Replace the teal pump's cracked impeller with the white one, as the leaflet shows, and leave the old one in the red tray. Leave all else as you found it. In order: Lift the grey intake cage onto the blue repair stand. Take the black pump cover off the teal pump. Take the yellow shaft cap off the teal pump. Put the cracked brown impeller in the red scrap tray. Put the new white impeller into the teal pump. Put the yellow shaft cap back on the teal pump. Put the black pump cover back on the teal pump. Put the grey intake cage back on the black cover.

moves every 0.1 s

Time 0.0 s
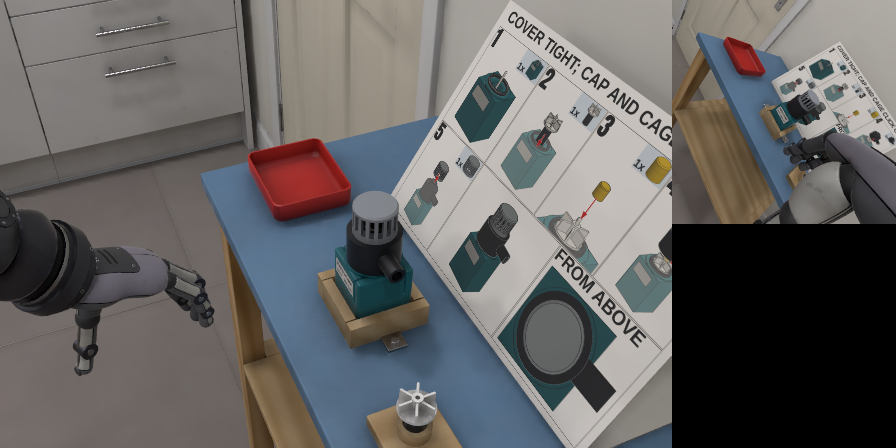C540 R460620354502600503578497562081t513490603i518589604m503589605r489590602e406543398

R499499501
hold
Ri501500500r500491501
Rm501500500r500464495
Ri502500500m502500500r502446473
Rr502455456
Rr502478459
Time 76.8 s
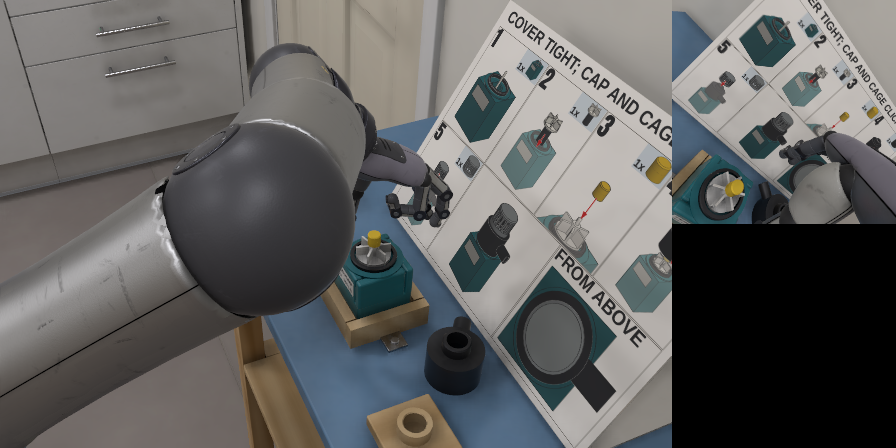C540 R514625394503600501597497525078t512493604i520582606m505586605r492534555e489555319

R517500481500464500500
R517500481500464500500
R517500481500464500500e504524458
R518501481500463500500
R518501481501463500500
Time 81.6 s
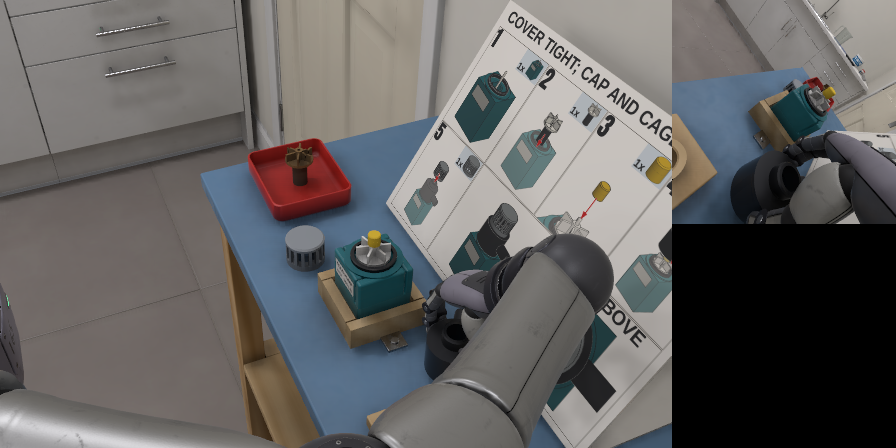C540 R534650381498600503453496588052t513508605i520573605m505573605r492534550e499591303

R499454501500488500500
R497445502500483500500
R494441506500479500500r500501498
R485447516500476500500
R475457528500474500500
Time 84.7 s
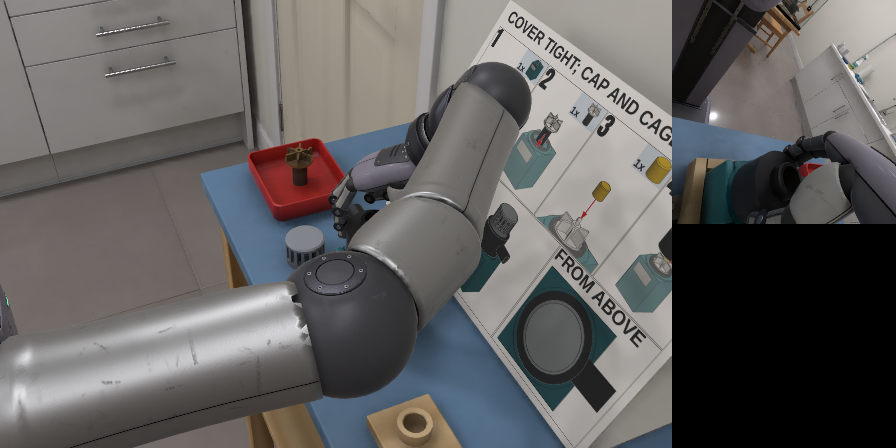C540 R512633408497600501408496539052t513508605i520573605m505572605r491536546e500585332

R499502500500512500500
R499502500500520500500
R499502500500526500500e504501475
R499502500499532500500
R500502500500536500500
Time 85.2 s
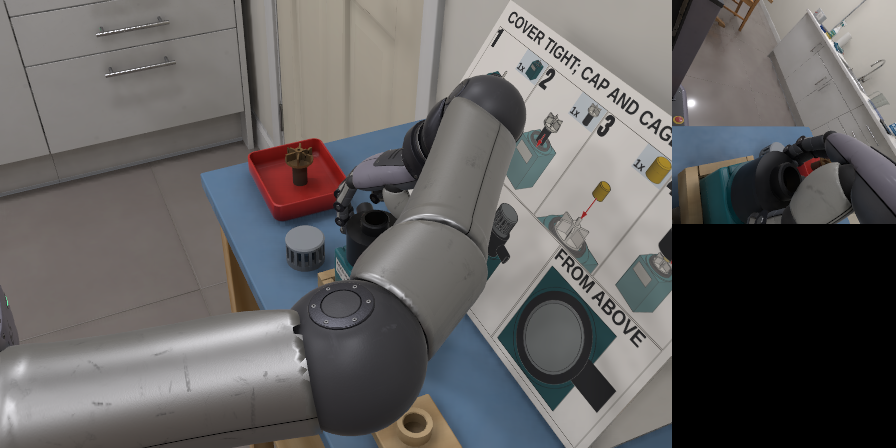C540 R513633407497600502420497559052t512508605i520573605m505572605r491536546e500585324

R500501500500539500500
R500501500500540500500
R500501500500540500500
R500501500500540500500
R500501500500540500500e492476482
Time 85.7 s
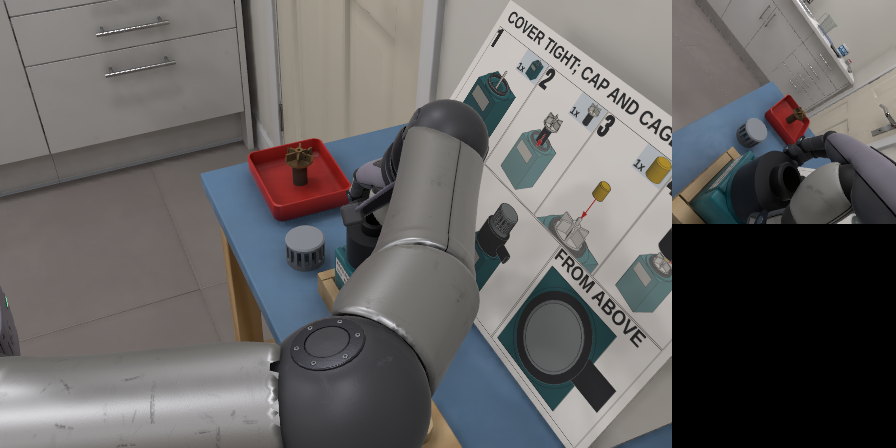C540 R515633404499600503470497595052t512508605i520573605m506572605r491536546e499578312

R500501499500541500500
R500501499501540500500
R500501499501540500500
R500501500500540500500e480454514
R500501500500540500500
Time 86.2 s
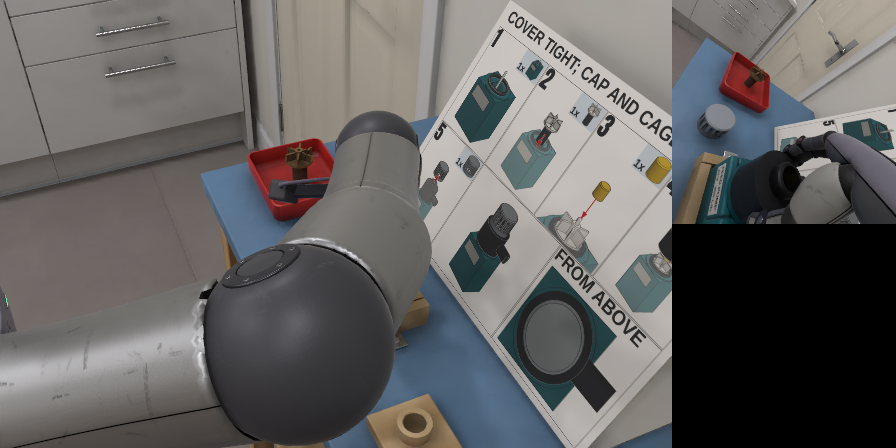C540 R514633401501600504528496596052t512508605i520573605m506572605r491536546e493562311

R500501499500540500500
R500501499500540500500e481471526
R500501499500540500500
R499501500500541500500
R499501500500541500500
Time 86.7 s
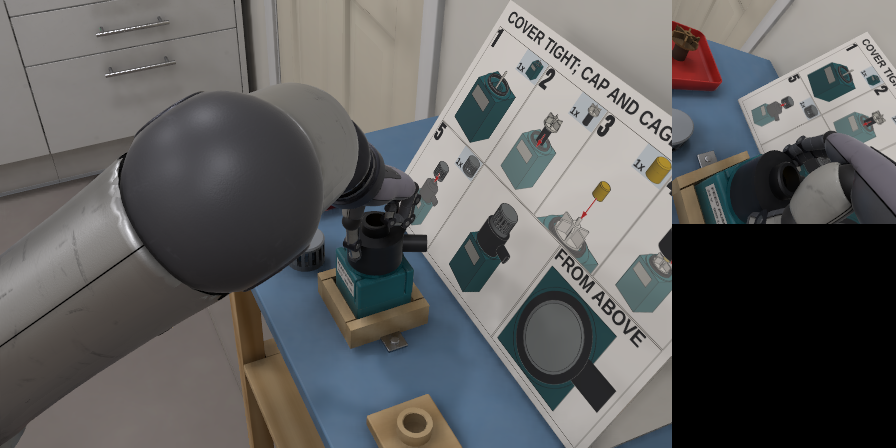C540 R512634399503600503577496564052t512508605i520573605m506572605r491536546e485549322

R499501500500541500500
R499501500500540500500t503530494m499484497
R499501500500540500500e491499532
R499501500500540500500
R499502500500540500500
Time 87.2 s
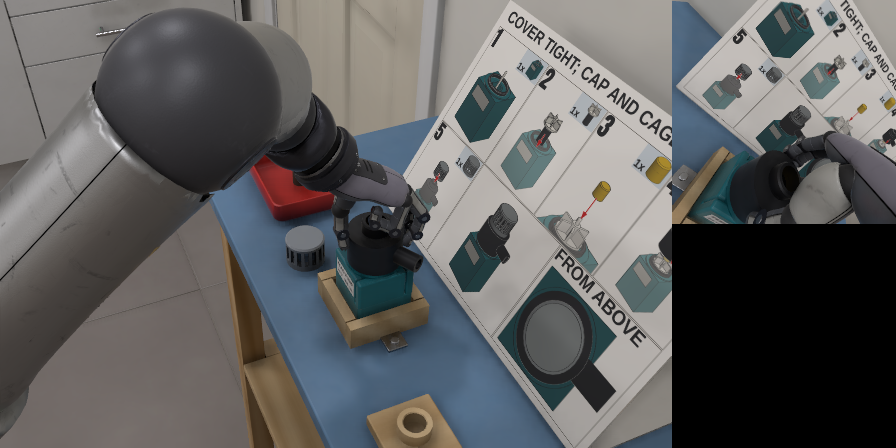C540 R509634398504600501599496510052t513507605i520573605m505572605r491536546e480546336

R499501500500540500500
R499501500500540500500
R499501500500537501500e496511527
R499501500500533501500
R499501499500527501500
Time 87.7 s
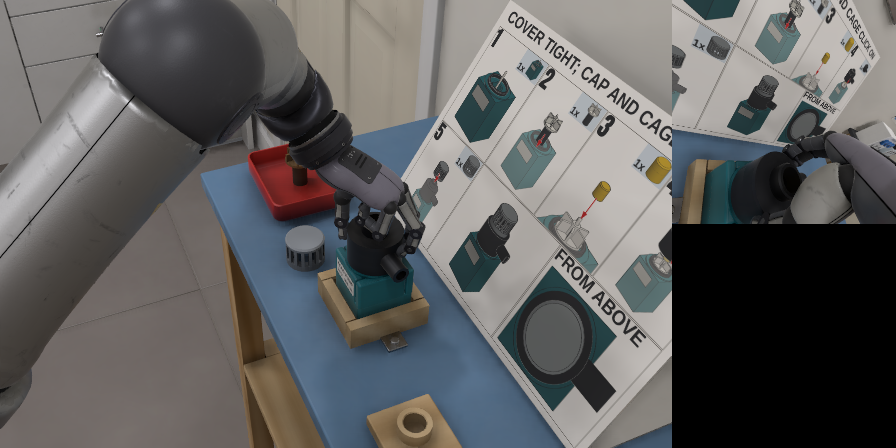C540 R507634399504600499590496456052t509507604i521572605m506572605r491536546e477549348

R499501499499523500500t508530494
R498501499499518500500
R498501499500515501500t511530494
R498501498500510501500t514531494i496488499
hold
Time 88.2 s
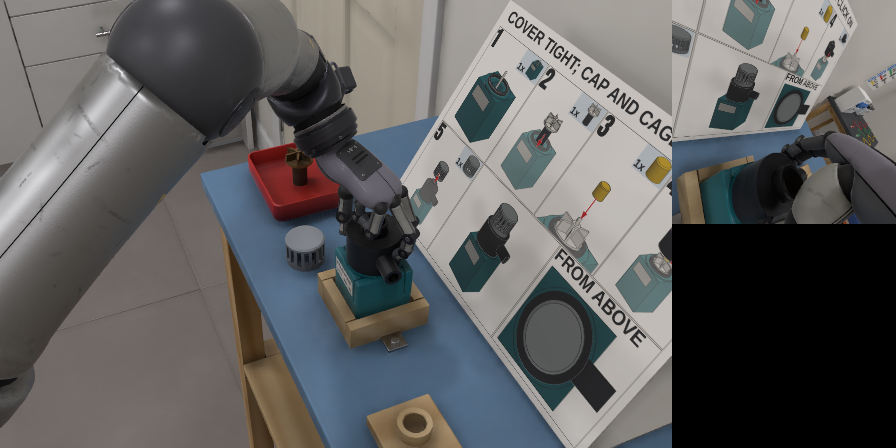C540 R506634400504600498577496436052t504508604i522571605m507573605r491536546e476552353

Rt518531494m498483497
hold
Rt520531494m497483497
Rt515524497i497491500m498487498
R498500498t505508500i499497500m499495500
R499499498t499500500i500501500m500501500
R499498499t499498500i500502500m500502500
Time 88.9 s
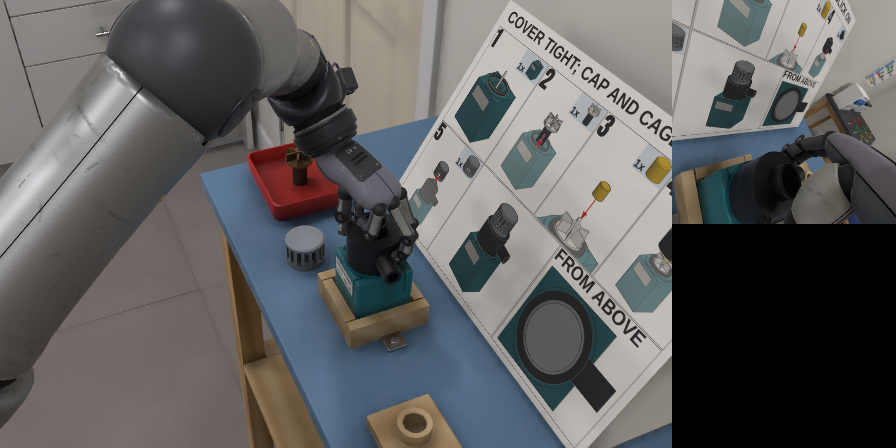C540 R506634400503600498576496435055t505505604i522573605m507573605r491536546e476552353

R500495500t499497500i500503500m500504500
R499488500t500497500i500504500m500505500e501497496
R499480500500498500500t504488500i499511500m499512500r500499504e500493492
R499478500500493500500t506487500m499512500r500499505
R500481500500487500500t506491500i498507500m498508500r500500506
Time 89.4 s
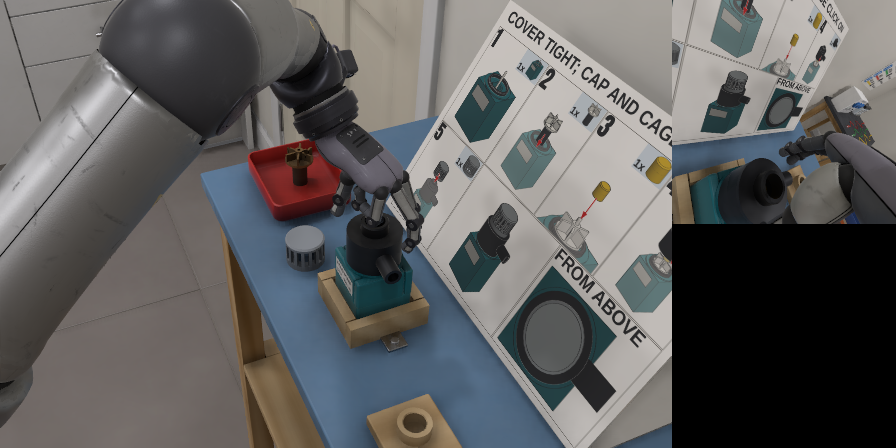C540 R506628400503600498578496437079t508493604i521584606m507586606r491535550e476550351

R499485501500483500500t505497500i499503500r501499505
R499487501500480500500r501499504
R497488502500479500500
R495489504500479500500
R489492509500479500500r500500501e500495488
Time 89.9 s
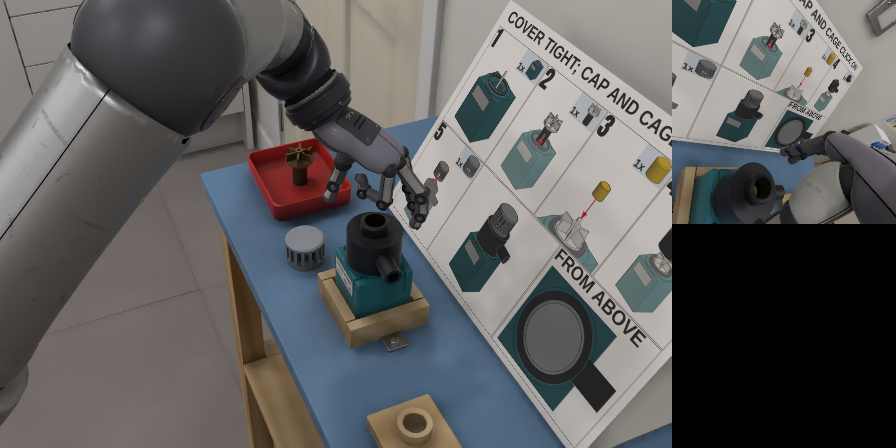C540 R506623400503600499593496463081t512492604i520585606m505587606r492534555e475545344

R484494515500479500500
R479497521500478500500
R476498524500479500500
R474499526500478500500
R474500526500479500500
